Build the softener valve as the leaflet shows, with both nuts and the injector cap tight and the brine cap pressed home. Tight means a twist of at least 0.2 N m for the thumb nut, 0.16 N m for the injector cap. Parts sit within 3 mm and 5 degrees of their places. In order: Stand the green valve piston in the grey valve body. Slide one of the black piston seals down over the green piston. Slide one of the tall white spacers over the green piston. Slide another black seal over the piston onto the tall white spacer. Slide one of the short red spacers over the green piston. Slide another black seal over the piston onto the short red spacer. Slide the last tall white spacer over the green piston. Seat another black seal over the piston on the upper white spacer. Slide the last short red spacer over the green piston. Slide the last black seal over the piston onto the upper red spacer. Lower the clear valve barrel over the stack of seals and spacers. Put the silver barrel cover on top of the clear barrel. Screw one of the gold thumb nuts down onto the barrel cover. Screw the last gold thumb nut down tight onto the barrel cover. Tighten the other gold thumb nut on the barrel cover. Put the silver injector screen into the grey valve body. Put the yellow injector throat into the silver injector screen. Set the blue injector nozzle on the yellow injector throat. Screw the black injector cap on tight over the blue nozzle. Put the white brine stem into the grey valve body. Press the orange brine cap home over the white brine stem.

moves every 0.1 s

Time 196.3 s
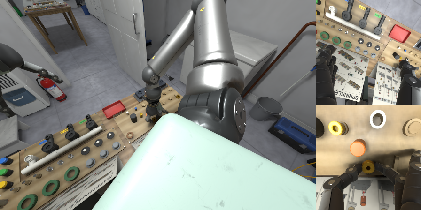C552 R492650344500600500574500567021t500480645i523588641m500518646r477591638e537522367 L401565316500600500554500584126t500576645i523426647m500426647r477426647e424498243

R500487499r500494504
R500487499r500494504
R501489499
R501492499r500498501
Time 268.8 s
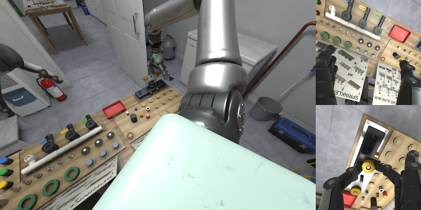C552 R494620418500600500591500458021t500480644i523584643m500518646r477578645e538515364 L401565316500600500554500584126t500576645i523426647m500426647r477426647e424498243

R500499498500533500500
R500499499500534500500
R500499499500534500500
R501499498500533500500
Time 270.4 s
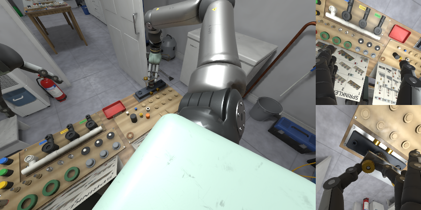C552 R494621418499600500475500403022t500479645i523585643m500519646r477578645e543524366 L401565316500600500554500584126t500576645i523426647m500426647r477426647e424498243

Ri500499501
Rt500499500i500498502m500501500
Rt500499500i500499500
Rt500497500i500503498m500503500r500505498
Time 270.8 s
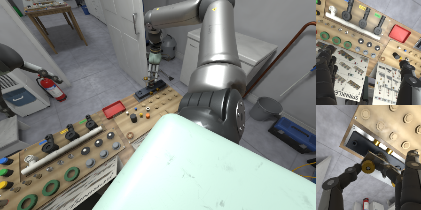C552 R494621418499600500475499403025t500478645i523582644m500520646r477578645e543524366 L401565316500600500554500584126t500576645i523426647m500426647r477426647e424498243

Rt500496500m500504500
Rr500504498
Ri500510494r500510494
Ri500513491r500512492
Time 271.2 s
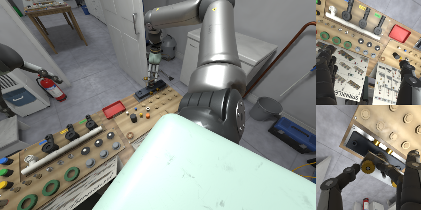C552 R494621418499600500475499403032t500474645i523586642m500524646r477586642e543524366 L401565316500600500554500584126t500576645i523426647m500426647r477426647e424498243

R501494499t500499500i500511492m500501500r500513491
R501490499500498500500i500513490r500513491
R501491498500489500500r500509493
R500495498500478500500r500507495
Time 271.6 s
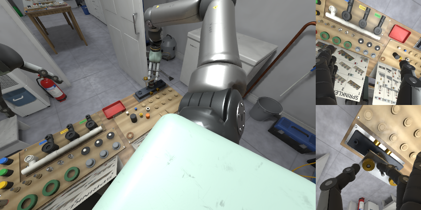C552 R494618418500600499482499402033t500474645i523596635m500525646r477599632e543522366 L401565316500600500554500584126t500576645i523426647m500426647r477426647e424498243

R500498498500465500500i500507494e494496500
R501499499501455500500i500504496r500502498
R501500498501451500500
R500499498500449500500
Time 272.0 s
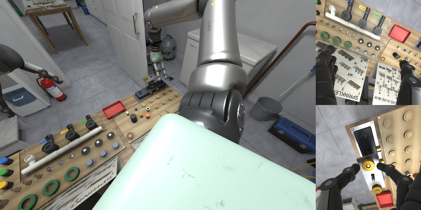C552 R494619418500600500551500414033t500474645i523602630m500525646r477602630e542519365 L401566316500600500554500584126t500576645i523426647m500426647r477426647e424498243

R500498498500449500500
R500498498500449500500
R500499498500450500500
R500499498500449501500
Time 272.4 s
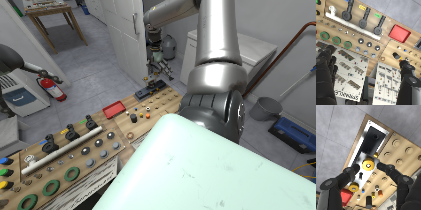C552 R494619418500600499597499475033t500474645i523602629m500525646r477602629e537514363 L401566316500600500554500584126t500576645i523426647m500426647r477426647e424498243

R501498498500449501500
R501498498501450501500e490492496
R500498498501450500500
R501498499501450500500
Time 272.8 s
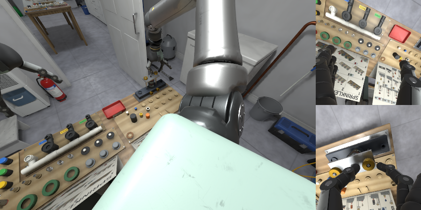C552 R494618418500600500587500550033t500474645i523602629m500525646r477602629e533508361 L401565316500600500554500584126t500576645i523426647m500426647r477426647e424498243

R500498499500450500500
R500499499500451500500
R501499498500460500500
R501499498500471501500
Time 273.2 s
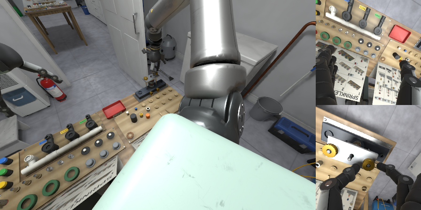C552 R494618418500600500538500593033t500474645i523602629m500525646r477602629e528504358 L401565316500600500554500584126t500576645i523426647m500426647r477426647e425498243

R501502498500485501500
R502505499
R501506499
R500504498500500500500e500507505
